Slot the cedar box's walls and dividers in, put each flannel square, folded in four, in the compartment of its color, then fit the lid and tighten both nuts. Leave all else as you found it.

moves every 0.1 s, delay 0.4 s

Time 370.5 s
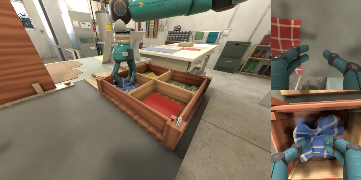C532 R490543339499600500570500572035t500473645i512525647m488525647e563474336 L417533242500600499572500430030t500524645i512477647m488477646e391450176 E455532

R496502503
R496502503
R496502504
R496502504
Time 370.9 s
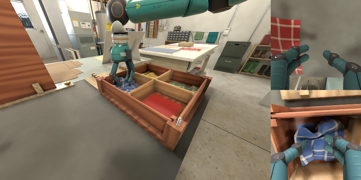C532 R488543341499600501570500572035t500473645i512525647m488525647e562474336 L417533242500600499572500430030t500524645i512477647m488477646e391450176 E455532

R496503504
R496503503
R497502503
R497502504
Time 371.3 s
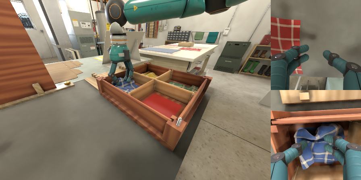C532 R486544343499600501570500572035t500473645i512525647m488525647e560475336 L417533242500600499572500430030t500524645i512477647m488477646e391450176 E455532

R497503504
R496503503
R496503503
R497502503
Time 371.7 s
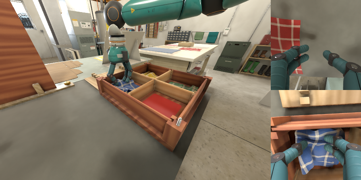C532 R485545344499600501570500572035t500473645i512525647m488525647e558476336 L417533242500600499572500430030t500524645i512477647m488477646e391450176 E455532

R498501502
hold
hold
hold
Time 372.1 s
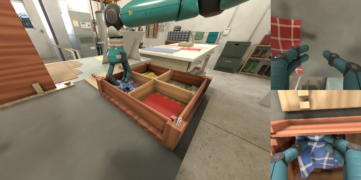C532 R483546346499600500570500572035t500473645i512525647m488525647e556477336 L417533242500600499572500430030t500524645i512477647m488477646e391450176 E455532

hold
R500497500
R501493499
R503488498
R504486497
R506486494
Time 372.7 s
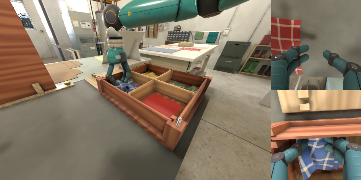C532 R483547346499600501570500572035t500473645i512525647m488525647e556477336 L417533242500600499572500430030t500524645i512477647m488477646e391450176 E455532

R508488492
R509491492
R510492492
R511492491
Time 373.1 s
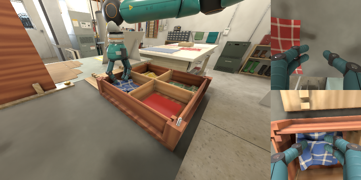C532 R484541345499600501570500572035t500473645i512525647m488525647e559474336 L417533242500600499572500430030t500524645i512477647m488477646e391450176 E455532

R510492491
R508493493e507491499
R505495496
R502498498
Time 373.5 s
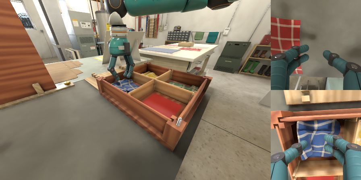C532 R488537341499600501570500572035t500473645i512525647m488525647e563471336 L417533242500600499572500430030t500524645i512477647m488477646e391450176 E455532

hold
R500500500
hold
hold
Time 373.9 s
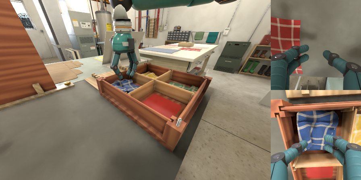C532 R491535338499600501570500572035t500473645i512525647m488525647e566469336 L417533242500600499572500430030t500524645i512477647m488477646e391451176 E455532

hold
R501503500
R501507500499500501500
R502511499498500502500
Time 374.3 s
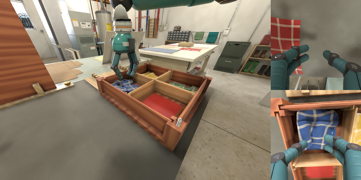C532 R491535338499600501570500572035t500473645i512525647m488525647e566469336 L417533242500600499572500430030t500524645i512477647m488477646e391451176 E455532

R502513499498500502500
R502515499498500502500
R501515499498500502500
R501515498498500502500
R501513498498500502500
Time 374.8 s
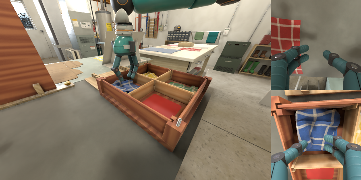C532 R492538338498600499570503572035t500473645i512525647m488525647e567471336 L417533242500600499572500430030t500524645i512477647m488477646e391451176 E455532

R500510499
R500507499499500501500
R500504499
hold
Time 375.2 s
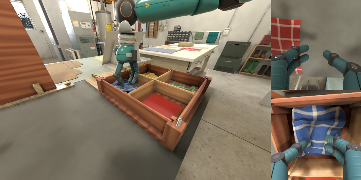C532 R493545337495600496570507571035t500473645i512525647m488525647e569474335 L417533242500600499572500430030t500524645i512477647m488477646e391451176 E455532

hold
hold
hold
R500501500
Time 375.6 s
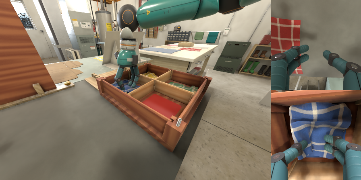C532 R493548337494600494570509571035t500473645i512525647m488525647e569475335 L417533242500600499572500430030t500524645i512477647m488477646e391451176 E455532

hold
hold
R500501500
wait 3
R501500499
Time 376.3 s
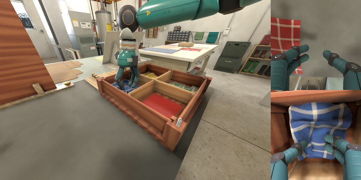C532 R493548337493600494570509571035t500473645i512525647m488525647e569475335 L417533242500600499572500430030t500524645i512477647m488477646e391451176 E455532

R503500498
R505501498
R505501498
R505500498
R505500498
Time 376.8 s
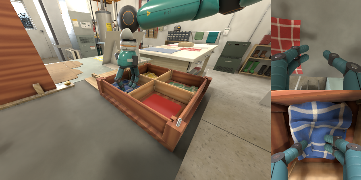C532 R493548336494600494570509571035t500473645i512525647m488525647e570475335 L417533242500600499572500430030t500524645i512477647m488477646e391451176 E455532

R505501498
R504501498
R504501498
R505501497
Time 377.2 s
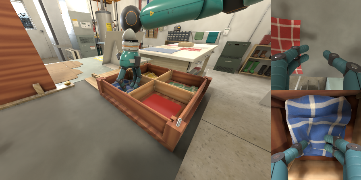C532 R495548336494600495570508571035t500473645i512525647m488525647e572474335 L417533242500600499572500430030t500524645i512477647m488477646e391451176 E455532

R504500498
hold
R500500500
hold
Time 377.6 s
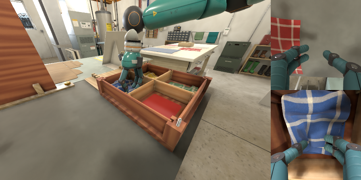C532 R497549334494600494570508571035t500473645i512525647m488525647e574474334 L417533242500600499572500430030t500524645i512477647m488477646e391451176 E455532

hold
R500494500501500499500
R500486499503500498500
R499479499504500497500
R498475500504499496500
R494474502502495497500
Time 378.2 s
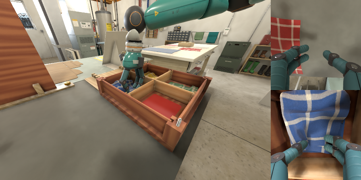C532 R498549334494600495570508571035t500473645i512525647m488525647e574473334 L417533242500600499572500430030t500524645i512477647m488477646e391451176 E455532

R491475504501492498500
R489476506500491499500
R488476506500490500500
R489476506500489500500
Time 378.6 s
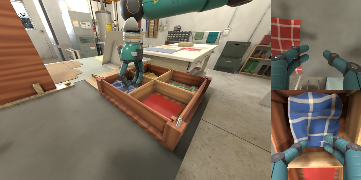C532 R497539334498600500569501573035t500473645i512525647m488525647e571469335 L417533242500600499572500430030t500524645i512477647m488477646e391451176 E455532

R490477506500490500500
R491482505500493500500
R494487504500495500500
R497494502
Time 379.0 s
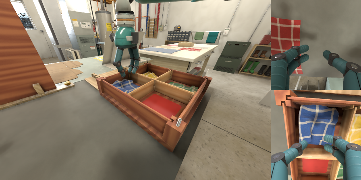C532 R493528337499600500557500582035t500473645i512525647m488525647e567466336 L417533242500600499572500430030t500524645i512477647m488477646e391451176 E455532

hold
R500500500
hold
E502500
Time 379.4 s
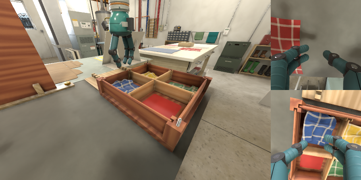C532 R489521339499600500549500587035t500473645i512525647m488525647e564464336 L417533242500600499572500430030t500524645i512477647m488477646e391451176 E455532

E515503
E540510
E572518
E604525
E629531
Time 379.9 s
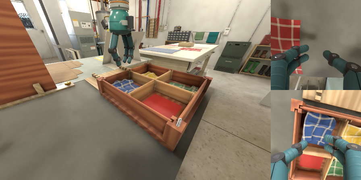C532 R489521339499600500549500587035t500473645i512525647m488525647e564464336 L417533242500600499571500430030t500524645i512477647m488477646e391451176 E456532

E645535
E651536
E646535
E631531
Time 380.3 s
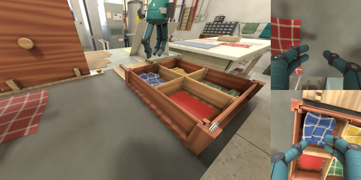C535 R521521336499600500569500572035t500473645i512525647m488525647e592465315 L427534260500600499552500414030t500524645i512477647m488477646e385451203 E478538

E606525
E574518
hold
hold
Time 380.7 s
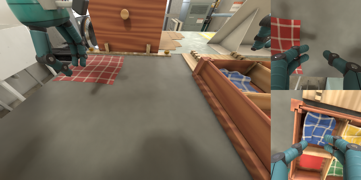C544 R577515309500600501599500516035t500473645i512525647m488525647e621458249 L456528305500600500490500400030t500524645i512477647m488477646e388445284 E515546

hold
hold
hold
hold
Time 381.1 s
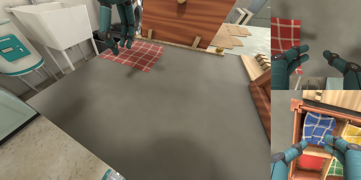C550 R605515273500600501598500478035t500473645i512525647m488525647e624458201 L491528313499600500454500411030t500524645i512477647m488477646e420445320 E530550

hold
B500501502
B501507510
B501515523
B502523534
B502527540
B502528541
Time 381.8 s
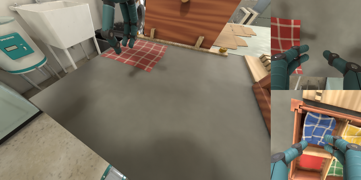C550 R605515272500600501597500477035t500473645i512525647m488525647e622458200 L492527314499600500453500412030t500524645i512477647m488477646e420445321 E530550

B502525537
B501518528
B500510515
hold
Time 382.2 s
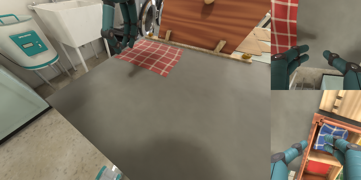C550 R596515276500600501598500480035t500473645i512525647m488525647e615458207 L482528316500600500455500411030t500524645i512477647m488477646e408445320 E530550

hold
hold
hold
hold
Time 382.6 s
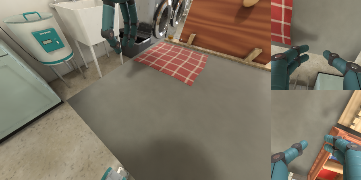C550 R604515270500600500597500477035t500473645i512525647m488525647e622459197 L491528312500600500452500412030t500524645i512477647m488477646e420445319 E530550

E498499
E482491
E453477
E425464
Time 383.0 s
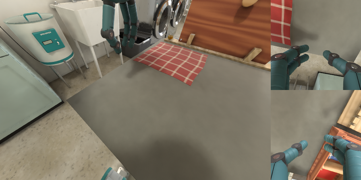C550 R606516272500600501597500476035t500473645i512525647m488525647e623459200 L493528315499600500452500412030t500524645i512477647m488477646e422445323 E530550

E412458
E423463
E450476
hold
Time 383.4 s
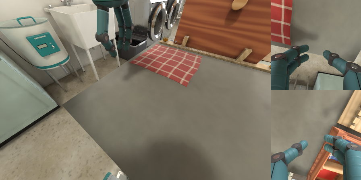C549 R603516273500600501598500480035t500473645i512525647m488525647e623459201 L488529311499600500456500410030t500524645i512477647m488477646e417446316 E524547

hold
hold
hold
hold
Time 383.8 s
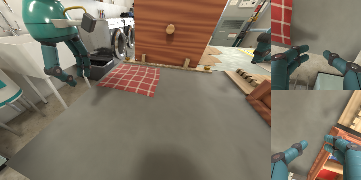C539 R585517307500600501599500513035t500473645i512525647m488525647e627460245 L464530306500600500487500401030t500524645i512477647m488477646e395447287 E506538

hold
R493501503500496500500t500495500i500505500m500505500 L501501507500501500500t500506500i500494500m500494500
R484502507500491500500t500493500i500508500m500508500 L502502516500502500500t500510500i500490500m500490500
R476504510500487500500 L503502524500503500500
R471504512500484500500 L504502529500503500500
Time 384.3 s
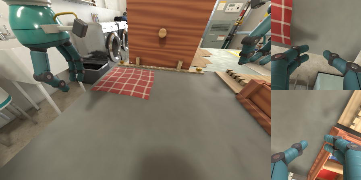C538 R578518309500600501598500519035t500473645i512525647m488525647e624461250 L457531302500600500493500400030t500524645i512477647m488477646e390448279 E505538

R468504514500483500500 L504503530500504500500
R466504515500483500500 L504503529500504500500m500499500
R466504515500482500500 L504502529500504500500
R466503514501482500500 L504502530501504500500
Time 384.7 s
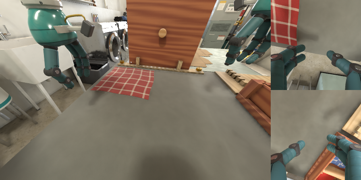C538 R568520313499600500593500537049t500467646i512533647m488533647e618464258 L459531311500600499489499401049t500534645i512468647m488468646e394450282 E505538

R468504513501483500500 L504503530501504500500
R469505513500483500500 L505503530500503500500
R468509515500483500500 L505504530500503500500e519505510
R467512518500483500500 L505506530501503500500e520505510
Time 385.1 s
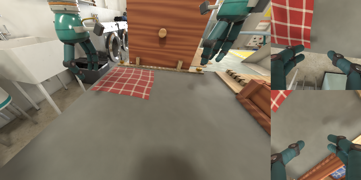C538 R554521320499600500580500560050t500466645i512533647m488533647e607466268 L461533324500600499483499402050t500534645i512467647m488467646e400453287 E505538

R466515520500484500500 L506508530501503500500
R465517521501485500500 L508509530501503500500
R464518522501486501500 L508512529
R466519523501486500500 L506515526501502500500
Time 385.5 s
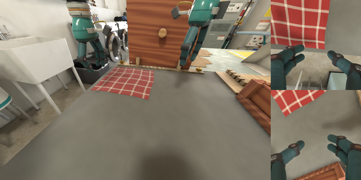C538 R540525327500600499561501579050t500466645i512533647m488533647e594469277 L463535338500600499478499402050t500534645i512467647m488467646e408456291 E505538

R468524522501486500500 L506518523
R472529519501487500500 L505521520501501500500
R480532513501491500500 L504522514501501500500
R488532508502495500500 L502521508
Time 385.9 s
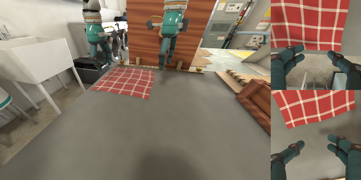C538 R524533337500600500542501591050t500466645i512533647m488533647e576472283 L466540350500600499474499403050t500534645i512467647m488467646e419462295 E505538

R495528504502497500500 L501517504502500500500
R498521502501498500500 L500513502
R499511501 L500507501
hold
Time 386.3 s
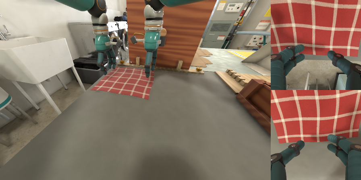C538 R515546343500600500529500596050t500466645i512533647m488533647e561478285 L468549357500600500473499404050t500534645i512467647m488467646e428469296 E505538

L500500500
hold
hold
hold
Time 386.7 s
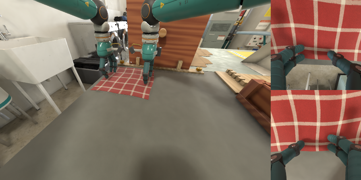C538 R514552344500600501527499596050t500466645i512533647m488533647e558481284 L468552357500600501473501404050t500534645i512467647m488467646e429472296 E505538

hold
hold
L501499500
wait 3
R500502500 L501502500
R501505501 L501504500
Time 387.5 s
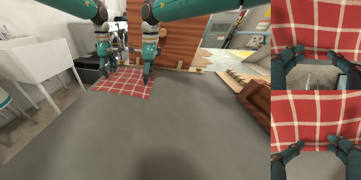C538 R515552344500600501527499596050t500466645i512533647m488533647e558481284 L468552357500600501473501404050t500534645i512467647m488467646e429471296 E505538

R501507501 L502506500
R501507501 L502506500
R500506501 L502505500
R500506501 L501505499
R500505500
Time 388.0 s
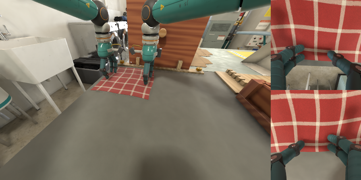C538 R515554344500600501527499596050t500466645i512533647m488533647e558482284 L469554357500600501473501404050t500534645i512467647m488467646e430472296 E505538

R500504500i500501500 L501504500t500500501
R500503500
hold
R500502501t500499500 L501503500m500499501
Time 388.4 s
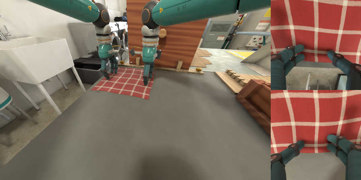C538 R515554344500600501527499596049t500466645i512533647m488533647e557482284 L469554358500600501473501404050t500534645i512467646m488467646e431473297 E505538

L501502500
hold
hold
R500501500t500504500i500496500m500495500 Lt500495500i500505500m500505500
L501502500500500499500
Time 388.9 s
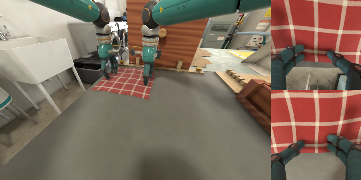C538 R515554344500600501527499596050t500466645i512532646m488533646e557482284 L469554357499600501473501404050t500534645i512467646m488467647e431473297 E505538

R500502500t500505500i500495500 Li500505500m500505500
Rt500505500i500495500m500495500 Lt500495500i500505500m500505500
Rt500505500m500495500 Lt500494500i500505500m500506500
Rt500505500i500495500m500495500 Li500505500
R500503500t500505500i500495500m500495500 Lt500494500i500505500m500506500
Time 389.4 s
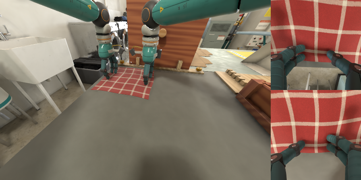C538 R515554344500600501527499596045t500468645i512530646m488530647e557482284 L469554357500600501473501404044t500532646i512471647m488470647e431473297 E505538

Rt500505500i500495500m500495500 L500503500t500494500i500505500m500506500
Rt500505500i500495500m500495500 Lt500494500i500505500m500506500
Rt500505500i500495500m500495500 Lt500494499i500505500m500506499
Rt500505500i500495500m500495500 Lt500493499i500505500m500506499
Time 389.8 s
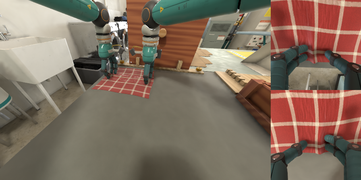C538 R515554344500600501527499596035t500474645i512525646m488526647e557482284 L469554357500600501473501404035t500528646i512476646m488475647e430473296 E505538

Rt500505500i500495500m500495500 Li500505500m500506500
Rt500505500i500495500m500495500 Lt500495500i500505500
Rt500505500i500495500m500495500 Lt500495500i500505500m500505500
Rt500505500i500495500m500495500 Lt500495500i500505500m500506500
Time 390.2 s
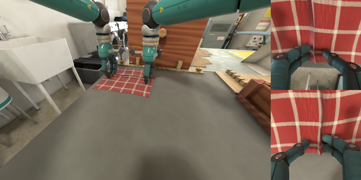C538 R515554345500600501527499596026t500478645i512520647m488522647e557482284 L469554357500600501473501404024t500523646i512482647m488481647e431473297 E505538

Rt500505500i500494500m500495500 Lt500494500i500505500m500506500
R499503499t500505500m500494500 Lt500499500i500505500m500506500
Rt500506500i500499500m500494500 Li500505500m500506500
R499503498500499500500t500506499i500499499m500494499 Li500505500m500507499
